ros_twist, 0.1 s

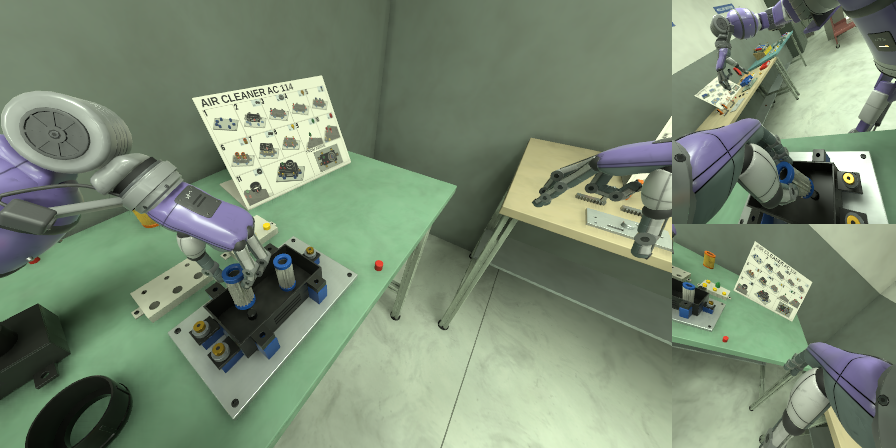R 439 -349 1052, -1 0 -100, 90 43 -1, 96, tips 15 -12 123, 23 106 124, 6 106 125, -10 41 66. L 395 145 986, 0 0 -100, 4 100 0, 25, tips 16 -25 124, 24 -64 125, 6 -65 126, -10 -44 55. Base. Head 0 41. Camera 186 0 1267, 75 0 -66, 0 -100 0

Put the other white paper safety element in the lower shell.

right_twist: {linear: {x: 0.000, y: 0.000, z: 0.000}, angular: {x: 0.00, y: 0.00, z: 0.00}}
right_gripper: {position: 0.096}
right_thumb: {thumb_x: 0.000, thumb_y: 0.000, thumb_z: 0.000}
right_index: {index_x: 0.000, index_y: 0.000, index_z: 0.000}
right_middle: {middle_x: 0.000, middle_y: 0.000, middle_z: 0.000}
right_ring: {ring_x: 0.000, ring_y: 0.000, ring_z: 0.000}
left_twist: {linear: {x: -0.001, y: -0.001, z: -0.094}, angular: {x: 0.00, y: 0.00, z: 0.00}}
left_gripper: {position: 0.009}
left_thumb: {thumb_x: 0.000, thumb_y: 0.000, thumb_z: 0.000}
left_index: {index_x: 0.000, index_y: 0.000, index_z: 0.000}
left_middle: {middle_x: 0.000, middle_y: 0.000, middle_z: 0.000}
left_ring: {ring_x: 0.000, ring_y: 0.000, ring_z: 0.000}
cmd_vel: {linear: {x: 0.000, y: 0.000}, angular: {z: 0.00}}
head: {pan: 0.00, tilt: 0.00}
